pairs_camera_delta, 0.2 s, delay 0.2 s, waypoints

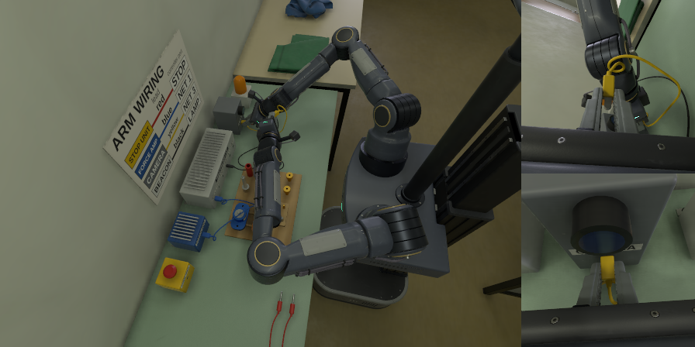R -65 -228 1251, -63 26 73, 23 -84 49, 15. L 44 -201 1015, 10 -71 70, 31 69 65, 13. Base. Camera 982, -8 -52 -85

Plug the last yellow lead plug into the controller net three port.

R: position x=-6 y=+1 z=+2 rotation rx=-0.5 ry=-0.3 rz=-0.8 grip=-15 | L: position x=+1 y=+0 z=+0 rotation rx=+0.0 ry=-0.1 rz=+0.0 grip=-13 | base forward=-1 left=+0 turn_left=-0.1
